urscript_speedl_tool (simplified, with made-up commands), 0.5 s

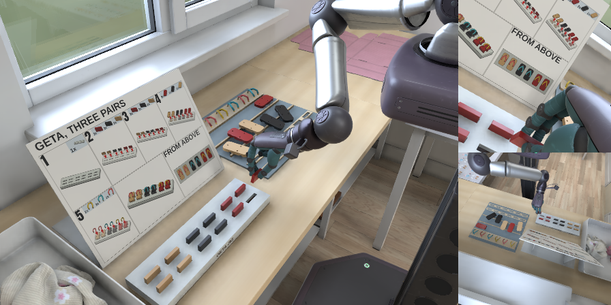R 70 616 717, -22 97 2, -77 -19 61, 3, tips 15 37 125, 24 55 126, 6 56 125, -10 42 56, -22 42 51. Base. Camera 703, 0 61 79, 100 0 0

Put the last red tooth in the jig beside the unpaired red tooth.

speedl(in_tool([0.028, -0.019, 0.053, -0.03, 0.03, 0.00]), a=5)
rq_move(255)
set_thumb([0.000, 0.000, 0.000])
set_index([0.000, 0.000, 0.000])
set_middle([0.000, 0.000, 0.000])
set_ring([0.000, 0.000, 0.000])
set_little([0.000, 0.000, 0.000])
set_base([0.000, 0.000, 0.000])
